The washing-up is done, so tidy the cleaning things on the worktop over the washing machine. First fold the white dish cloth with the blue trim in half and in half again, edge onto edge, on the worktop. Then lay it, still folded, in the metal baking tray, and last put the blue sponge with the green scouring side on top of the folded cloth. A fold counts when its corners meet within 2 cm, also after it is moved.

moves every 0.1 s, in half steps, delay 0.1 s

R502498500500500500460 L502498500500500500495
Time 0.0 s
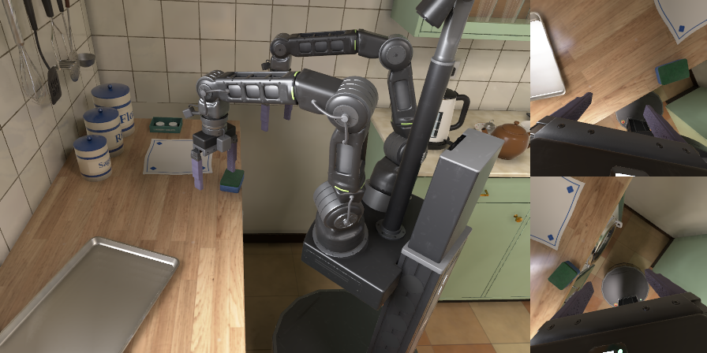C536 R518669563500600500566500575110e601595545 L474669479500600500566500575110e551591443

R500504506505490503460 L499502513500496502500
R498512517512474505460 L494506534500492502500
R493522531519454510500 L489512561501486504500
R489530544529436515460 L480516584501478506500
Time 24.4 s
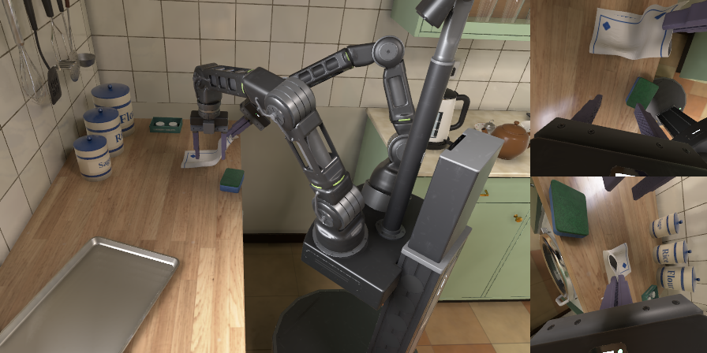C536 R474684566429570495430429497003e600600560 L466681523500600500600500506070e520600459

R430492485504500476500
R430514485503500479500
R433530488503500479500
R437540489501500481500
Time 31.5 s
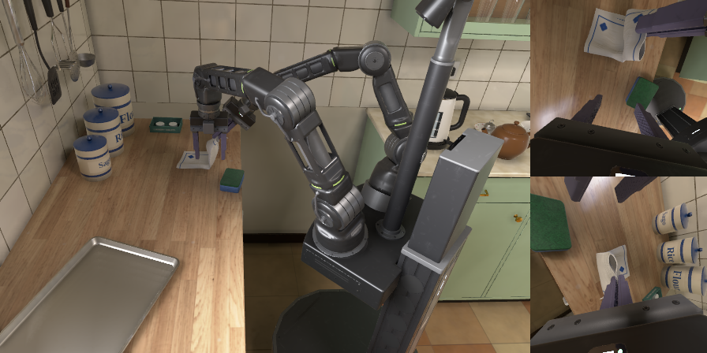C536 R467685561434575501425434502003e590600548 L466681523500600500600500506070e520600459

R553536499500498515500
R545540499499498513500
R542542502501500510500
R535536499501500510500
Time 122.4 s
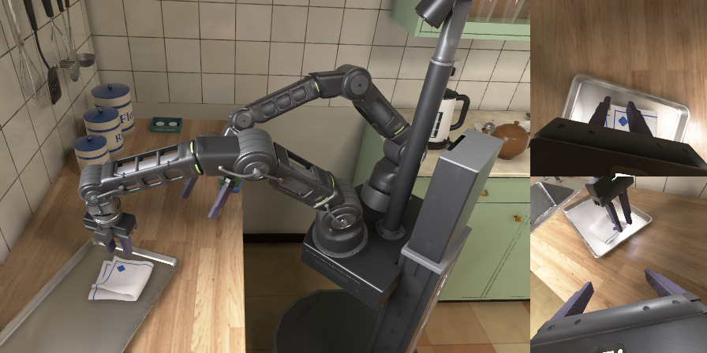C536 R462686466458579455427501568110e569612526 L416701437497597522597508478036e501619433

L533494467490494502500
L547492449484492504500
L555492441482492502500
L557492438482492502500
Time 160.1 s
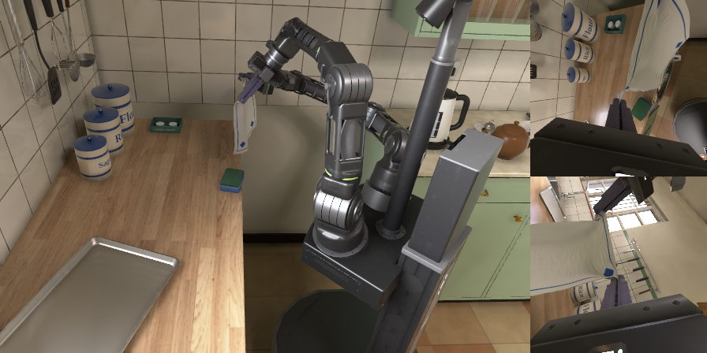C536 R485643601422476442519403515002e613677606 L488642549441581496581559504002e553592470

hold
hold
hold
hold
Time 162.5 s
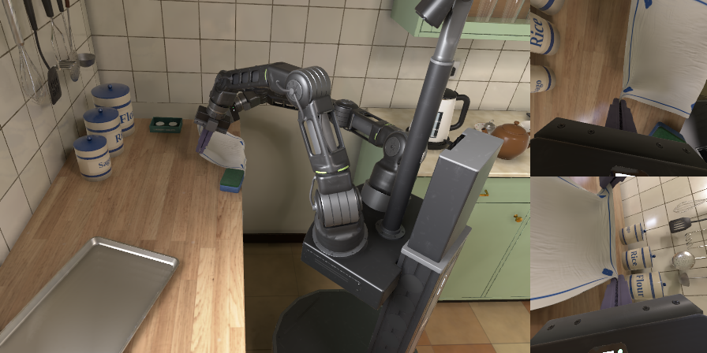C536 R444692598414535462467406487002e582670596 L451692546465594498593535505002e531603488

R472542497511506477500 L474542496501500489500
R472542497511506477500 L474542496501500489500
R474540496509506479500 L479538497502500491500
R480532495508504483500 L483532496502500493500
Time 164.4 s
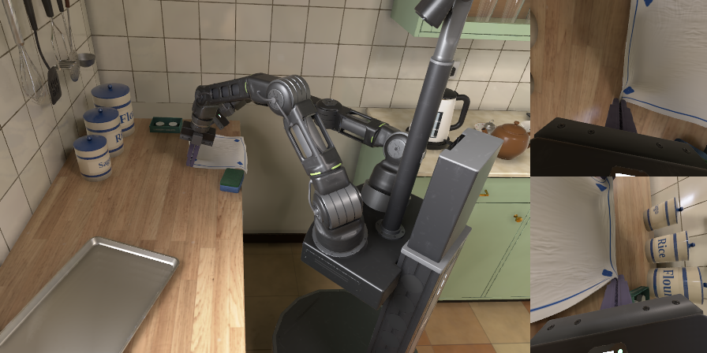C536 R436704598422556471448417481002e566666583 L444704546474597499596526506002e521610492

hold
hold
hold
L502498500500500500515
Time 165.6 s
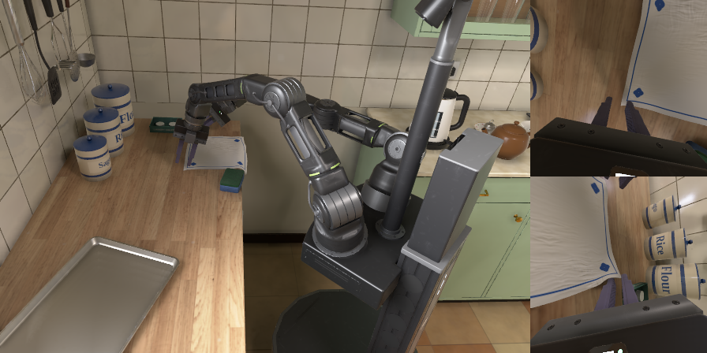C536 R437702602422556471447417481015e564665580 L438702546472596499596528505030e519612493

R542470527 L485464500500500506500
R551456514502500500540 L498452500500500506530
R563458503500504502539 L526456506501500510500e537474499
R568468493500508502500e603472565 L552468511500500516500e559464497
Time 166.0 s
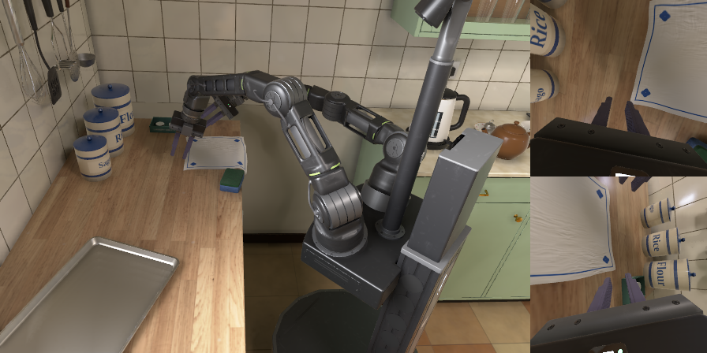C536 R448694607422556472447417481039e580659594 L437693546467594499594533505033e522609492

R579476486500510502500 L582476521498500523500
R585480478499512502500 L599482522496500526500
R591486477498514500500 L610484526497500528500
R591488475498514500500 L612488525499500527500
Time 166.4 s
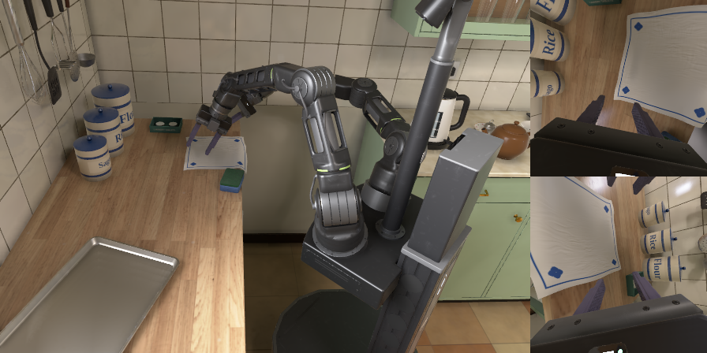C536 R466690604418555481447416487060e605648603 L457689551449586498586551505060e542601490

R586494474500512500500 L609492524499500527500
R580498475500512500500 L605498525496500526500
R577506476499512502500 L601508524498500523500e600516526
R573514477498510500500 L595518523498500523500e598524529
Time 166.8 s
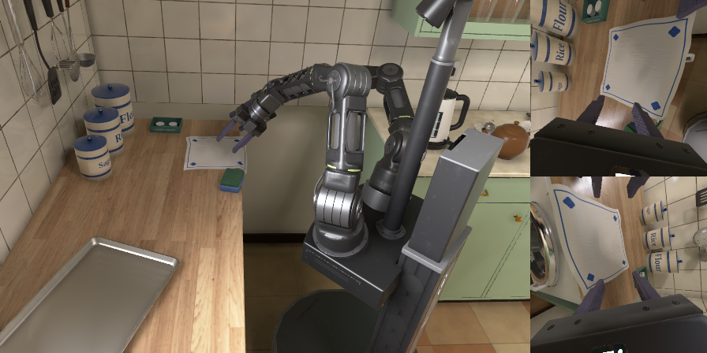C536 R485690599416553490447415493060e624634599 L480689557433574497574567504060e564600493

R568520476500508500500 L590524522499500521500e590532529
R562528478500508500500 L588532521499500521500e585540528
R553540482500506500500 L574542516499500519500e576548530
R542550487500504500500 L558554510498500515500
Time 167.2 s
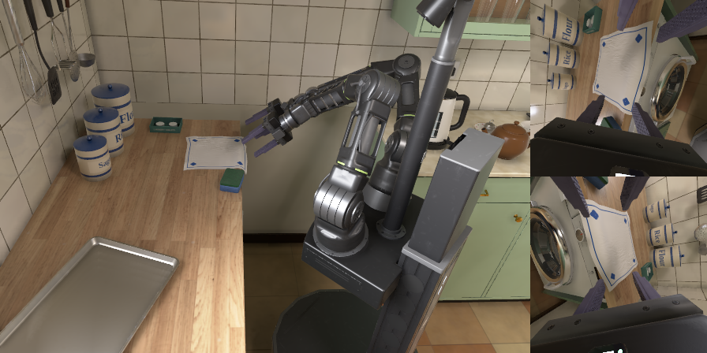C536 R497695596415553494447415496060e631626594 L498695561423564497564577503060e579606497

R529550493 L536554505499500511500
R516540496 L518544499500500506500
R507524496 L508524498
L503508497500500500500
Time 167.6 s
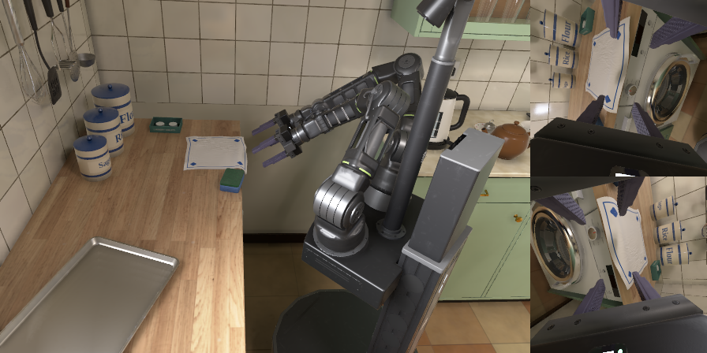C536 R503705595415553495447415497060e632625594 L504706562418557496557582502060e590617503

hold
L500498498
hold
hold
hold
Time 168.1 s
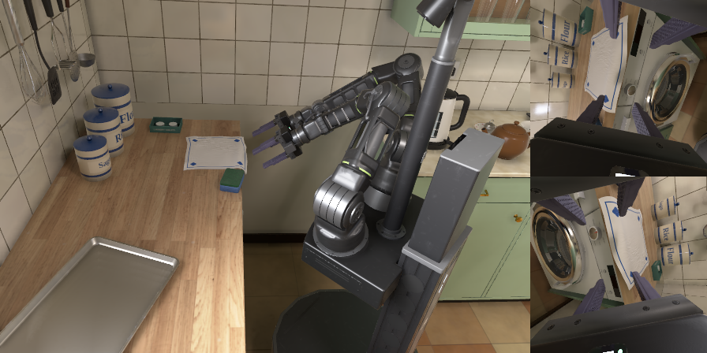C536 R503706595415553495447415497060e632625594 L504706562418558496558582502060e590617503

R497500497
hold
hold
R500496498
hold
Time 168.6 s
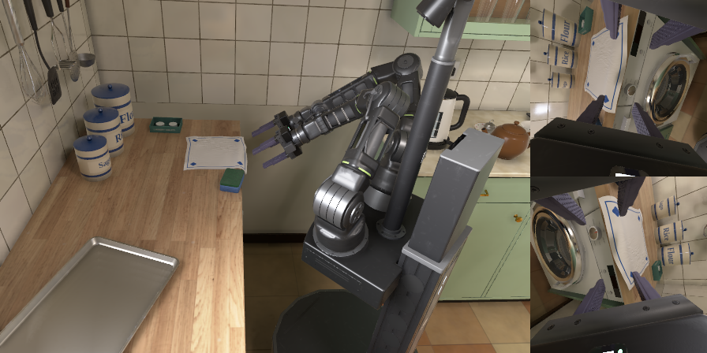C536 R503706595415553495447415497060e632625594 L504706562418558496558582502060e590617503

R493500498500500500505 L493500496500500500505
R481506497 L478506495
R464510495 L462512495502500501500
R453512493 L451514494
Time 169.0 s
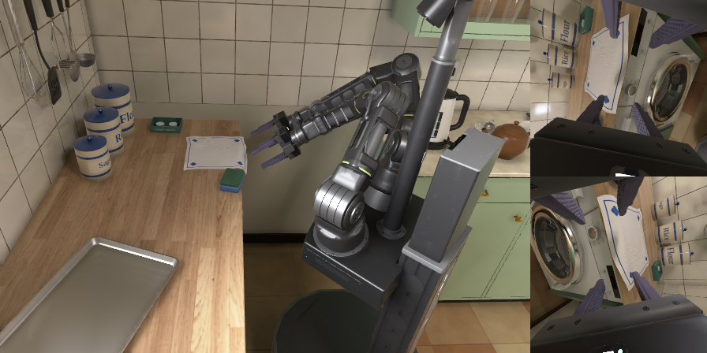C536 R500707595415553495447415497065e627625595 L501707562418557496557582502060e589618505

R449510494 L447512495
R453506495 L451506494
R460500496502500500487 L457502494500500500487
R466498496 L464500495
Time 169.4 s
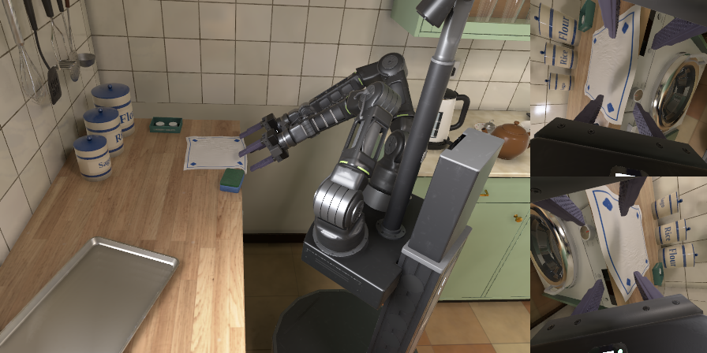C536 R490709594415553495447415497065e618626595 L491709562418557496557582503065e585619508

R474494496500500500474 L474494496500500500474
R491486496 L491486496
R506480499502502501463 L506480499502500500461
R510478498 L510478498
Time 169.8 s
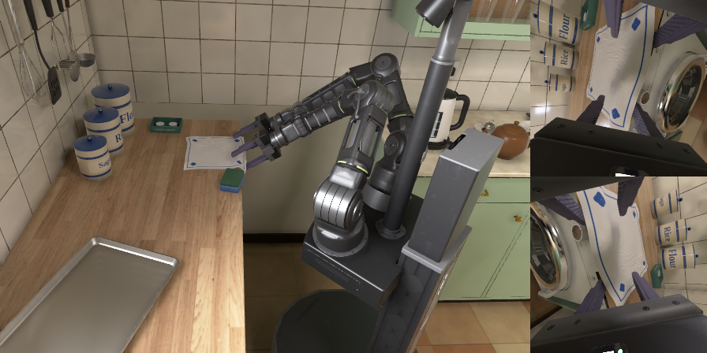C536 R484708594416553495447415497054e613626594 L486708561418557496557582503055e582619510

R507480496500500500468 L510480498500500502467
R508484498 L508484498
R508492500500500500473 L508490498500500500472
R507500496 L510500498
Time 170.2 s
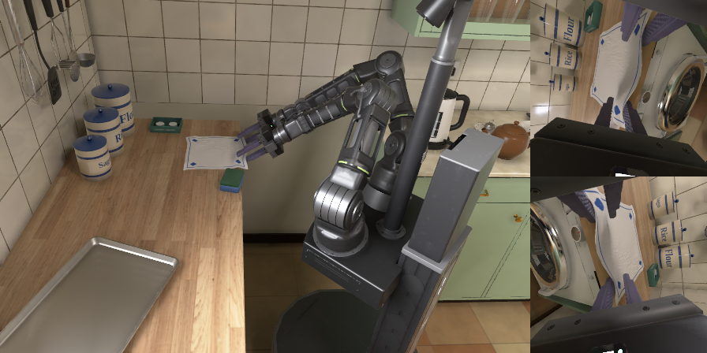C536 R486704594415553496447415497018e616623593 L488704561418557496557582503019e583616507

R508508498 L510508498
R508510500 L508510498
R508508498 L508508498
hold
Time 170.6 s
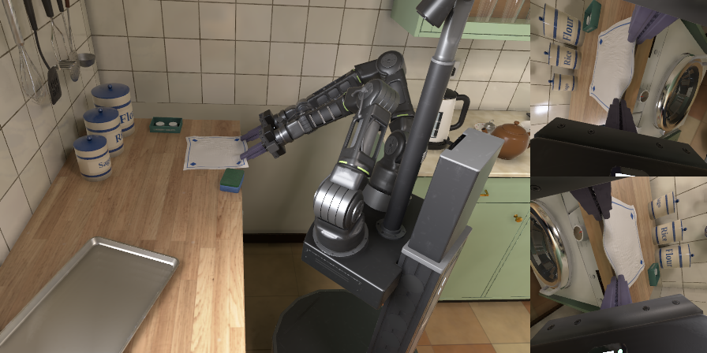C536 R488705594415553496447415497002e617624593 L489705561418557496557582503002e584617507

R501500496 L501500498
hold
hold
R499496496 L500496498
R493480496499500496500 L493480496501500496500
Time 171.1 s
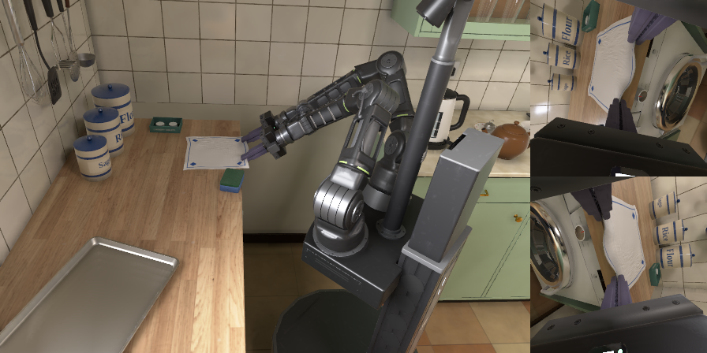C536 R488706594415553496447415497002e617624593 L490706561418557496557582503002e584617507

R484460496500500494500 L484462496501500489500
R474446494502500491500 L475448492500500484500
R465440492501500489500 L469440491501500481500
R452440491501500487500 L457440492502500477500
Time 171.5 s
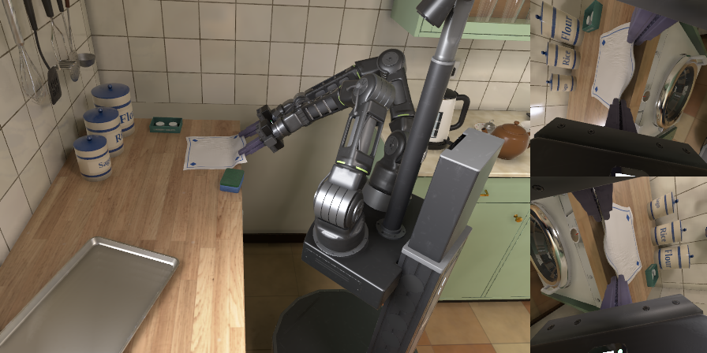C536 R485699593417556496444417497002e616621591 L487699561422563496563578503002e577610503

R441446488500500485500 L446448489502500475500
R433458486502500483500 L437458489501500473500
R429468487502500483500 L433468488501500473500
R425484488502502483500 L428484485501500473500
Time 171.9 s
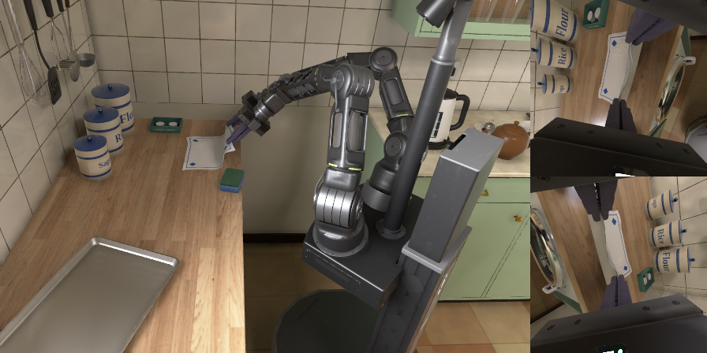C536 R471687591425567496434425496002e601620587 L474687559438578497578562504002e554600494

R422502485502502485500 L428502485503500472500
R422520485502500485500 L431520487503500472500
R429532489500500485500 L435532488501500473500
R440538491501502487500 L444540490502500477500
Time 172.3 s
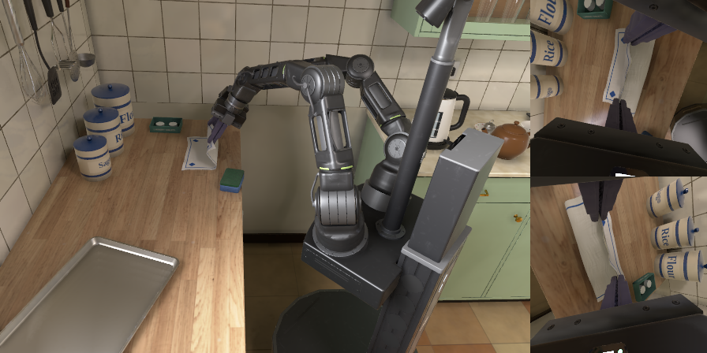C536 R455688589433575496426433496002e585627584 L460688557454589497588546505002e540603494

R450538492502502491500 L454542491503500481500
R464540495502500493500 L467542492502500485500
R472542497502500493500 L474544494501500487500
R478540495500500494500 L481540497501500489500
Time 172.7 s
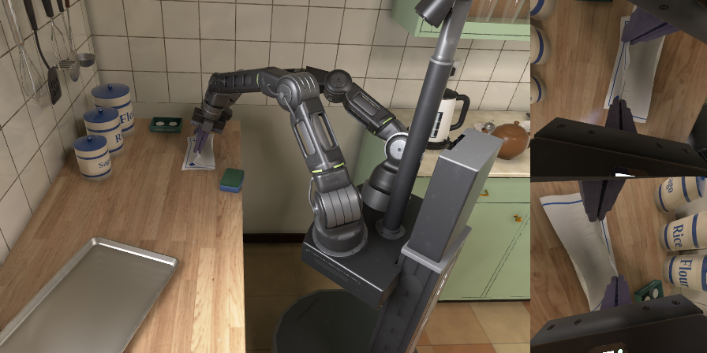C536 R443699588441580496420441496002e566641575 L448699555469595498595531505002e524611497

R484534496501500496500 L484532496502500491500
R493518498 L493518498
hold
R504498499
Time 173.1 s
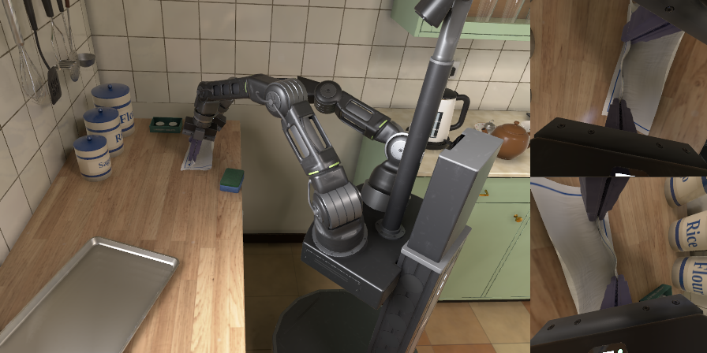C536 R440705587443582497418443495002e562645573 L445705555474597499596526505002e520614498

hold
hold
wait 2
R504498501
hold
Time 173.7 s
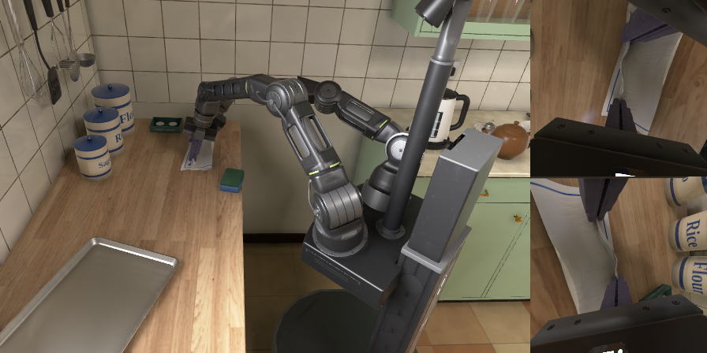C536 R440705587443582497418443495002e562646573 L445705555474597499596526506002e521614498

hold
hold
R501498498500500500513 L501500498500500500513
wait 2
R504498499
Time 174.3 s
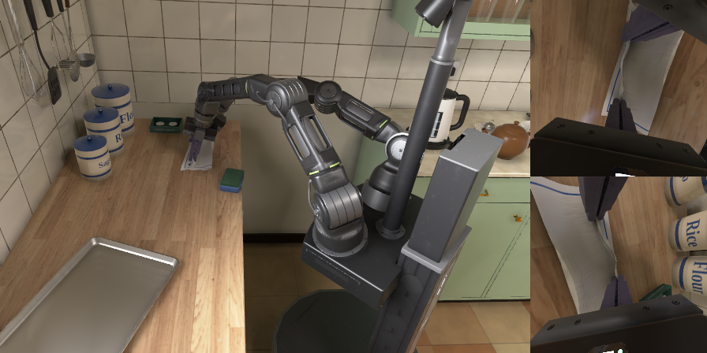C536 R440705587443582497418443495005e562646573 L445705555474597499596526505004e521614498

L502498500
hold
R500496498500500500515 L498496500500500500515
R496494499 L494494500
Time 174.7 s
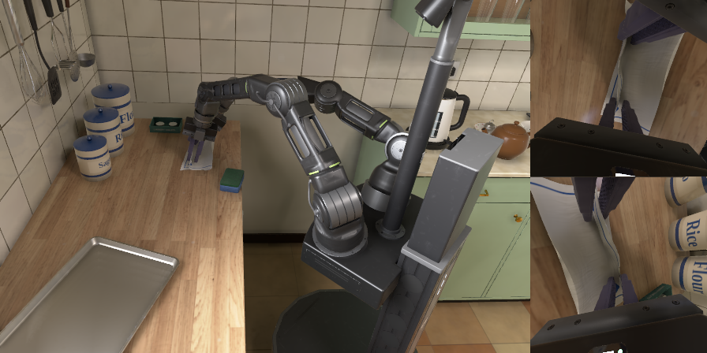C536 R440704587443582497418443495024e562646573 L445705555474597499596526505024e520615498

R491492498 L489496497
R491490498 L487494497
R484488496499500504500 L481496497
R474486496500500515500 L471498493499500504500
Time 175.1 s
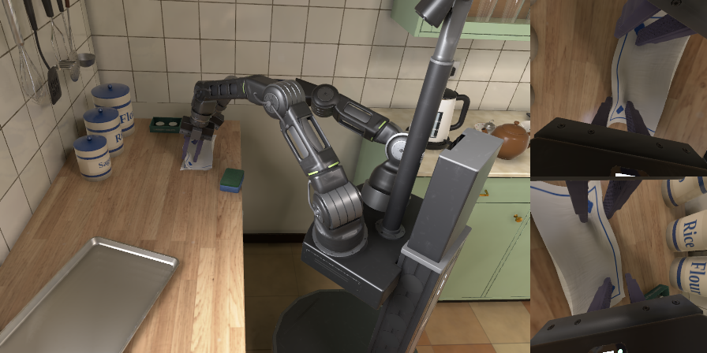C536 R437703587443582496418443495030e559648570 L442704555474597499596526505030e519616498

R471484499499500519500 L468502481500500506500
R475480500500500516500 L476500469
R483478498501500510500 L483496459501500504500
R493476496500500506500 L494494452
